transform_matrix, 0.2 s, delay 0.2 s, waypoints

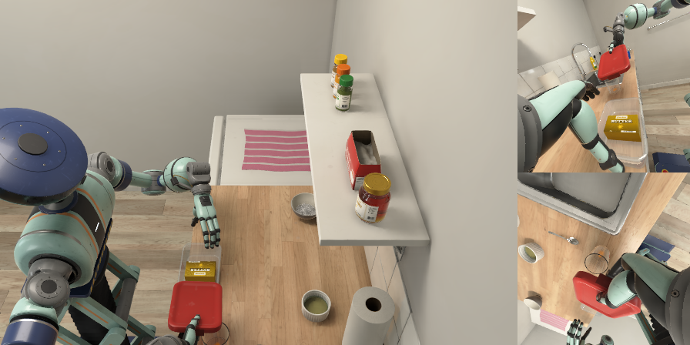R 412 -220 207, 23 96 -18, -4 -18 -98, 0, tips 15 37 124, 21 51 126, 4 52 124, -13 50 122. L 381 129 133, -11 -37 -92, -45 85 -29, 96, tips 15 28 114, 21 -120 114, 4 -121 116, -12 -122 112. Camera 578 -843 1308, 0 74 -68, 100 0 0
right matrix: 0.972 -0.038 0.234 0.412 -0.237 -0.177 0.955 -0.220 0.005 -0.983 -0.181 0.207; gripper: 0.000; thumb: 0.015 0.037 0.124; index: 0.021 0.051 0.126; middle: 0.004 0.052 0.124; ring: -0.013 0.050 0.122
left matrix: -0.888 -0.447 -0.112 0.381 -0.379 0.847 -0.372 0.129 0.261 -0.287 -0.922 0.133; gripper: 0.096; thumb: 0.015 0.028 0.114; index: 0.021 -0.120 0.114; middle: 0.004 -0.121 0.116; ring: -0.012 -0.122 0.112

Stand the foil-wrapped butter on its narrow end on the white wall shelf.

right matrix: 0.972 -0.036 0.233 0.412 -0.236 -0.169 0.957 -0.220 0.005 -0.985 -0.173 0.207; thumb: 0.016 0.051 0.119; index: 0.021 0.043 0.122; middle: 0.004 0.050 0.123; ring: -0.012 0.047 0.121
left matrix: -0.968 -0.251 0.005 0.368 -0.247 0.949 -0.195 0.100 0.044 -0.190 -0.981 0.127; thumb: 0.015 0.029 0.114; middle: 0.004 -0.120 0.116; ring: -0.012 -0.121 0.113
